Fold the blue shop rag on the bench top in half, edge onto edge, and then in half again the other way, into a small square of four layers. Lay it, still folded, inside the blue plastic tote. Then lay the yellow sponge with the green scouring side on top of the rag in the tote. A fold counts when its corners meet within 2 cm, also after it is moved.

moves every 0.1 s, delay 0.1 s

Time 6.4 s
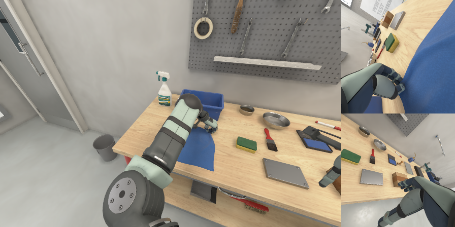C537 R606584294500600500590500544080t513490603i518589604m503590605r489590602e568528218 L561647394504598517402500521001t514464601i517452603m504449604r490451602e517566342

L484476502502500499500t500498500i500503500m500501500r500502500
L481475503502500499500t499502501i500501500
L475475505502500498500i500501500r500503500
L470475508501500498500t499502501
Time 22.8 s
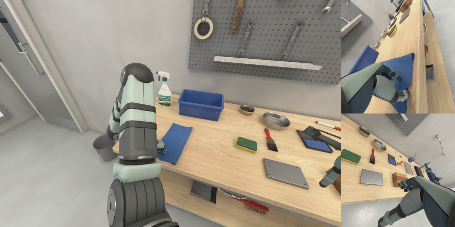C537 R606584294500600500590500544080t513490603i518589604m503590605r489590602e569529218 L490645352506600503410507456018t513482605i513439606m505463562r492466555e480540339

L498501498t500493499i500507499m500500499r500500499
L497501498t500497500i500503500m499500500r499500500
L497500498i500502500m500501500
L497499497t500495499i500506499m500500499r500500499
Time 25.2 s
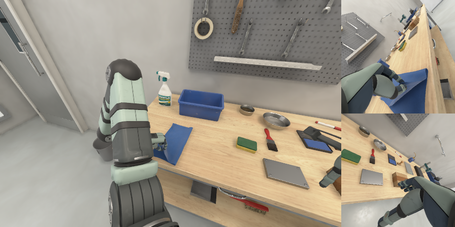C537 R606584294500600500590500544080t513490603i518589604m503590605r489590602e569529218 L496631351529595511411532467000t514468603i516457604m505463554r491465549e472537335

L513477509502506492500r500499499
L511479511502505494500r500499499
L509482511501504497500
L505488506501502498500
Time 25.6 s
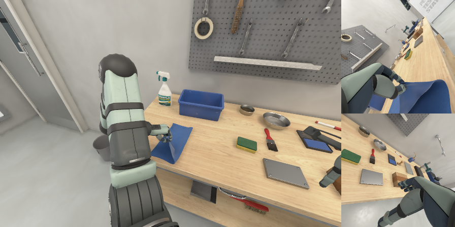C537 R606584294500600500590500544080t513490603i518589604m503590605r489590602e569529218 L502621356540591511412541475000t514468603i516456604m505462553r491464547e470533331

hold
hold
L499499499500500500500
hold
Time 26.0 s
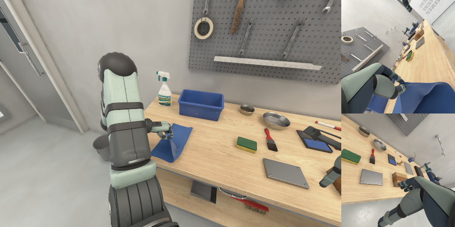C537 R606584294500600500590500544080t513490603i518589604m503590605r489590602e569529218 L502619357541591511413543476000t514468603i516456604m505462553r491464547e471532330

hold
hold
L489504498500500501500
L478509497500499501500
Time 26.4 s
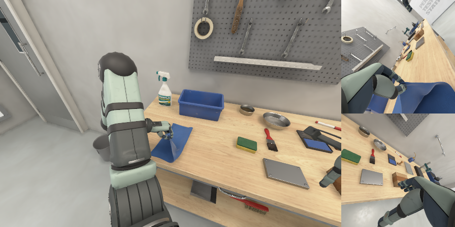C537 R606584294500600500590500544080t513490603i518589604m503590605r489590602e569529218 L502619357541591511412542476000t514468603i516456604m505462553r491464547e471532330

L474512497500498501500
L475513498499498502500
L477515498499498503500
L480517497499497503500
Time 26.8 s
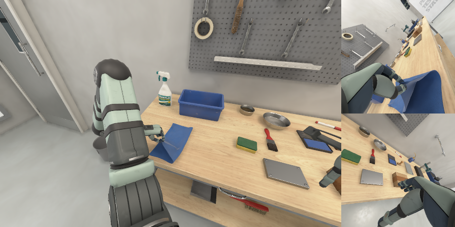C537 R606584294500600500590500544080t513490603i518589604m503590605r489590602e569529218 L491625357538592511412540474000t514468603i516456604m505462553r491464547e466536332

L483518497
L486519498500498502500
L488520498500498502500
L490518498500499502500
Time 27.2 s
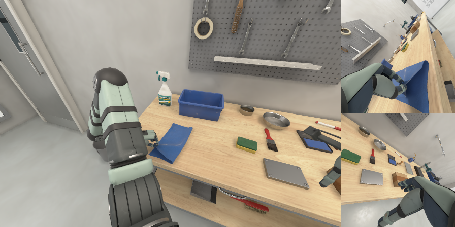C537 R606584294500600500590500544080t513490603i518589604m503590605r489590602e569529218 L484634357535593512412537470000t514468603i516456604m505462553r491464547e461543336

L494511498
hold
hold
hold
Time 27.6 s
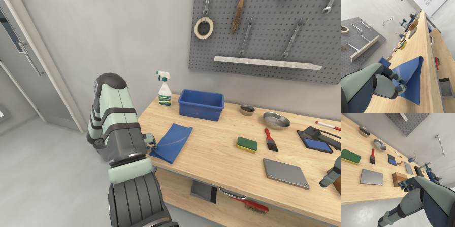C537 R606584294500600500590500544080t513490603i518589604m503590605r489590602e569529218 L482638356533594512412535470000t514468603i516456604m505462553r491464547e460547338

hold
hold
L496502498499500501500
L494505497
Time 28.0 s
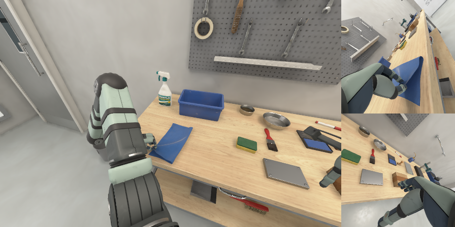C537 R606584294500600500590500544080t513490603i518589604m503590605r489590602e569529218 L482638356533594512411535470000t514468603i516456604m505462553r491464547e460547338

L496504497t499494498i499505498m500500502r500500502
Lt499503500i498495500m500500505r500502505
Lt499509501i497488501m500501509r500501506
L500499499t499510501i498486501
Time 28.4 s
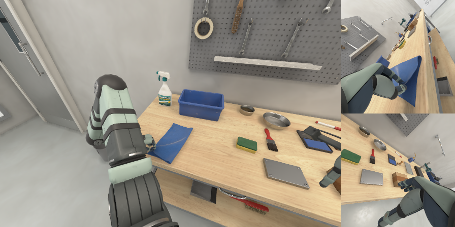C537 R606584294500600500590500544080t513490603i518589604m503590605r489590602e569529218 L481640356532594511411534469000t513469603i514455604m505463556r491465550e459548338

Li499490501r500501505
Lr500501503
Li500499500m500500501
L498498498500500501500t500502500i500499500
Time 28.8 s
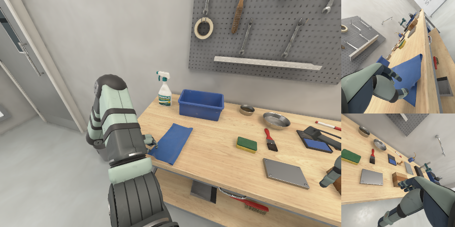C537 R606584294500600500590500544080t513490603i518589604m503590605r489590602e569529218 L481640356532594511411534469012t512478604i513443605m505463562r491466555e459548338

L492494497498499507500t500505500i499495500
L487488497496498513500t500508500i499492500
L492477501494496516500t500511500i500489500
L499471505494494515500t500510500i500490500
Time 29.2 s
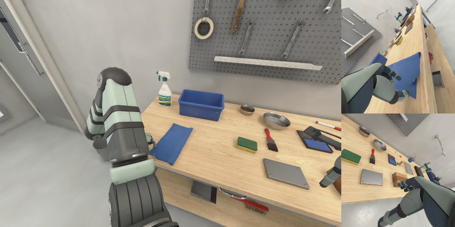C537 R606584294500600500590500544080t513490603i518589604m503590605r489590602e569529218 L477636355520598507408521466020t512483604i512438605m505463562r491466555e464542337

L502480504497496509500
hold
hold
hold
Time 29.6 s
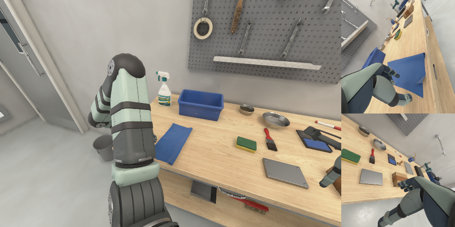C537 R606584294500600500590500544080t513490603i518589604m503590605r489590602e568529218 L476630357508600504408509461032t512491604i512430605m505463562r491466555e475533332

L499499499500500500500
hold
Lt500502501i500498500m500500501
Lt500511501i501487498m499497510r500500505
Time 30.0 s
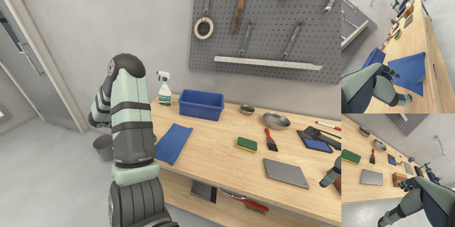C537 R606584294500600500590500544080t513490603i518589604m503590605r489590602e569529218 L477630357508600503408509461033t512492604i512429605m505463562r491466555e476533332

Lt500524496i503473492m498477529r499492525
Lt500533488i505466486m498445532r498460541
Lt501530484i504473487m499432519r498436532
Lt500518488i503484491m500448503r499434512
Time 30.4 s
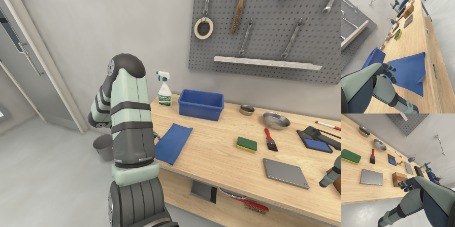C537 R606584294500600500590500544080t513490603i518589604m503590605r489590602e569529218 L477630357508600503408509461081t512518600i516401596m503432596r490450590e476533332

Lt500507493r500458495
Lt500502497i501498498m500489495
Lr500490494
L503500505500496500500t500498502i500505504m500502503r500502503
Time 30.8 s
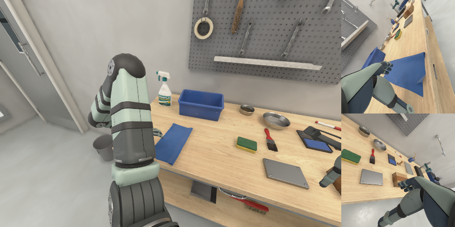C537 R606584294500600500590500544080t513490603i518589604m503590605r489590602e569529218 L477630357508600503408509461081t513530590i518390590m503392592r490395591e475533332

L510503517500489501500t500496504r500503503
L516505525499483502500t500496504r500504504
L518505527499482502500t500496503i500505503m500505503r500502502
L517504528500482501500t500497502m500503502e526504504
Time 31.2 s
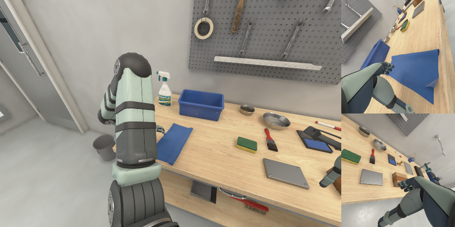C537 R606584294500600500590500544080t513490603i518589604m503590605r489590602e569529218 L482632366505600503417506445081t513527593i518395594m503395596r490396594e480532332

L516504527500482501500t500498502i500503502e533508507
L515507525499483501500t500498502i500499500m500499500e529509506
L513513521499485501500t500499501i500501501m500501501
L511518517500488501500t500501499i500500501
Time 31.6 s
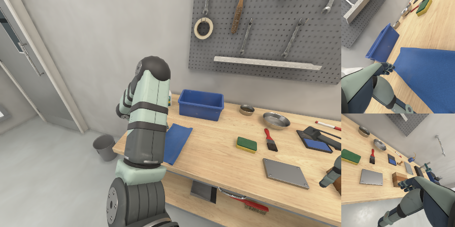C537 R606584294500600500590500544080t513490603i518589604m503590605r489590602e569529218 L488635378503600502434503425081t513524596i518397596m503397597r490397595e491535334

L509522513500490500500t500499500i500501501e505512509
L506519509500493500500e500510507
hold
L500500499m500499499
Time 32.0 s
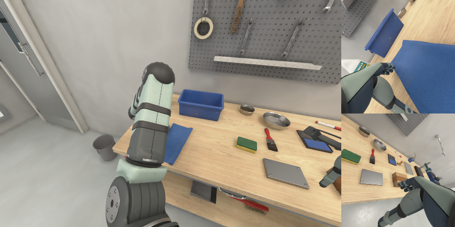C537 R606583294500600500590500544080t513490603i518589604m503590605r489590602e569528217 L492644383502600502444502417081t513523596i517398597m503398598r490397595e495539337

L500498498501500500500
hold
hold
L499502499503498505500
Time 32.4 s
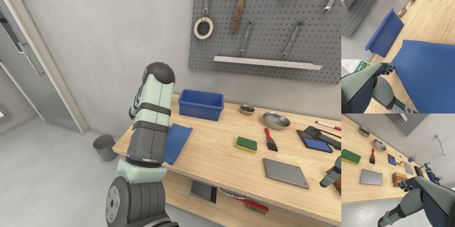C537 R606583294500600500590500544080t513490603i518589604m503590605r489590602e569528218 L492643383502600502445503417081t513523596i517398597m503398597r490397595e495539337

L498505498507495509500
L499505498507495509500
L500505498506496508500
L499505499
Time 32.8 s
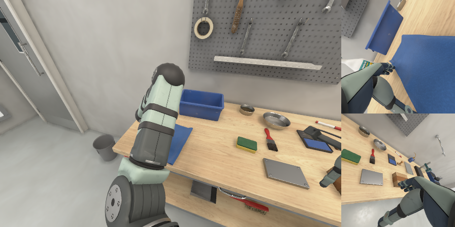C537 R606583294500600500590500544080t513490603i518589604m503590605r489590602e569529218 L491646384490599510449504414081t513523596i518398597m503397597r490397595e501539336

L498505499
L498505499
L499504499
hold
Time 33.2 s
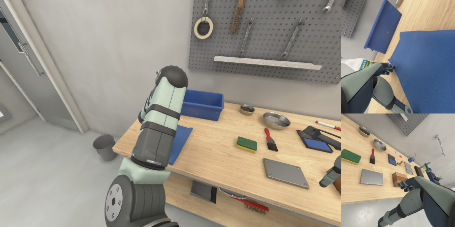C537 R606583294500600500590500544080t513490603i518589604m503590605r489590602e569529218 L491648384487598512450504413081t513523596i518398597m503397597r490397595e504541337

hold
hold
Lt501500500
hold
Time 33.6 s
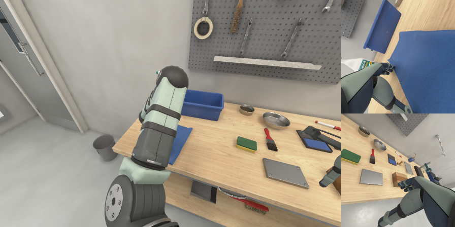C537 R606583294500600500590500544080t513490603i518589604m503590605r489590602e568529218 L491648384487598511450503413081t512523596i518398597m503397597r490397595e504541337

L499502498500500500500
Lt501502499i500498498m500499499r500499499
L499502500500499500500t501503499m500498499r500498498
L499503501i500499499m500499499r500499499
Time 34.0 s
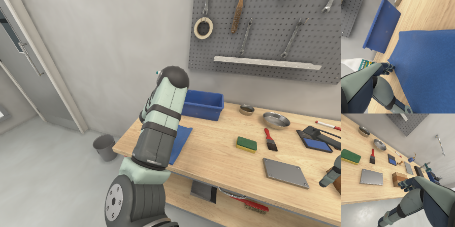C537 R606583294500600500590500544080t513490603i518589604m503590605r489590602e568529218 L491648384486598510450502413081t512524595i518398596m503397597r490397594e504541337

L499503501501498499500t501504497i500497498m500497498r500497497
L498503501501497499500r500498498
L498503501t501505494i500495496m500496496r500496496
L498503501501498500500t502503497i500498499m500498499r500498499
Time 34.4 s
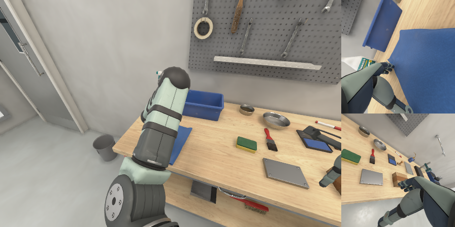C537 R606583294500600500590500544080t513490603i518589604m503590605r489590602e568529218 L491649385486598510453502412081t512528592i518395594m503394595r490394592e505542337

L499503501501498500500t502504494i500495496m500496497r500495496
L500501501i500496496m500497497
L499501500500499499500i500496496
L499500500r500499499
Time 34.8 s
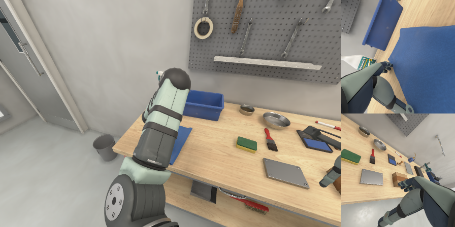C537 R606583294500600500590500544080t513490603i518589604m503590605r489590602e569529218 L491650386485598510455502411081t513531588i517390590m503391592r490390588e506543337

Li500501500m500499500
Lt500501498i500501501
L499498499
L499492498
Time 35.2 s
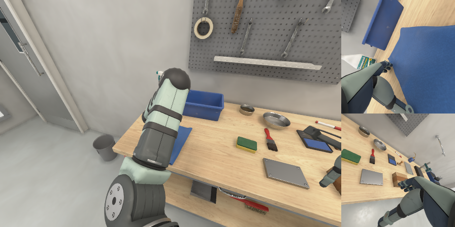C537 R606583294500600500590500544080t513490603i518589604m503590605r489590602e569529218 L491650386486599509456502410081t513531588i518389589m503389591r490389587e506543337

L498485496t500500501i500502502m500502501r500502502
L495483489501502500500t500496505i500506505m500505504r500505504
L491486481501503500500m500505504r500505504
L489489476500503500500i500505504m500505504r500505504
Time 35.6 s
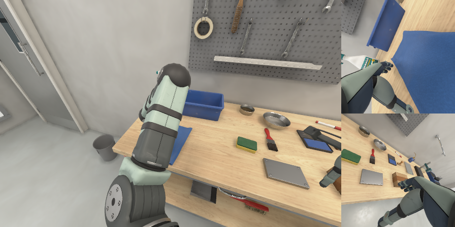C537 R606583294500600500590500544080t513490603i518589604m503590605r489590602e568528218 L489645383486598510454503411081t513530590i518393592m503392593r490392590e505539335

L488492476500504500500t500497502i500505504m500505504r500505504
L488495477m500504503
L489499479500502500500t500498502r500503502
L491504483500502500500t500498502
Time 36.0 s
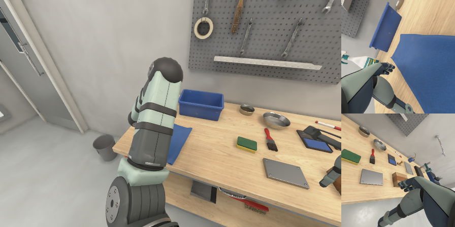C537 R606583294500600500590500544080t513490603i518589604m503590605r489590602e569528218 L485642373486598511450503413081t512526593i517398596m503397597r490397594e500535333

L493506487t500497502
L495504493t500499500i500502501m500501501
Lt500495502i500504502m500503501
Lt500499501i501500500m500501500
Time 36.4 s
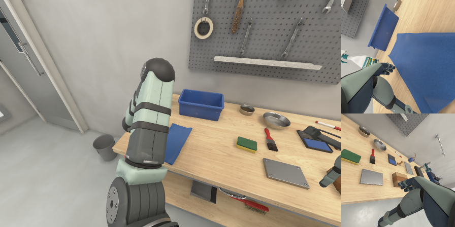C537 R606583294500600500590500544080t513490603i518589604m503590605r489590602e569529218 L482644369486598512449503414081t512524595i517399597m503398598r490398595e495536335

Li500499499m500499500
L500500498
L499505498m500499500
L499510498
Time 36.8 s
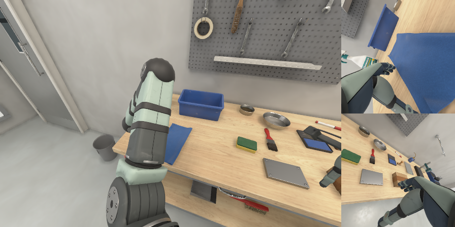C537 R606583294500600500590500544080t513490603i518589604m503590605r489590602e569529218 L482644369486598512449503414081t513522597i518399597m503398598r490398595e494536335

L499510498500501500500
L499508498t500502499i500498499m500498499r500498499
L500505500501499500500
L499503500500498500500t501502499
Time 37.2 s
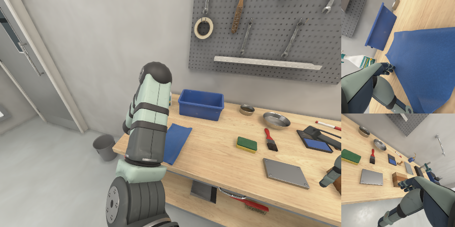C537 R606583294500600500590500544080t513490603i518589604m503590605r489590602e569529218 L482648369486598512448503414081t512523596i518398596m503398598r490397594e493539338

L497504501500497499500t502503497i500497498m500498498r500498498
L497504502501496499500i500499499r500499499
L497504502501496500500t502504496i500496497m500497497r500497497
L497503502501496500500t503502498i500498498r500498498
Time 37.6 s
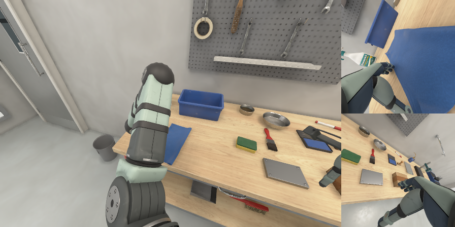C537 R606584294500600500590500544080t513490603i518589604m503590605r489590602e569529218 L482649371486598510453502412081t511528592i518396595m503395596r490395593e494540338

R500499498 L497502501501495499500t502503497i500495497m500496497r500496497
L497502501501495499500t502502497i500496497
Lt502501498i500497497
hold
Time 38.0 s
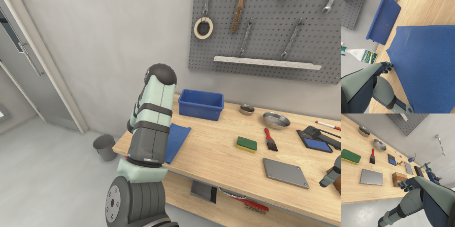C537 R606583294500600500590500544080t513490603i518589604m503590605r489590602e569529218 L481650372485598510458503409081t513531589i518391591m503392593r489391590e496540338

Li500501500
Lm500501500r500501501
L499499499500501500500t500496504i500503502m500502501r500504504
L497497500497504502500t499492506i500504503m500504501r500505504
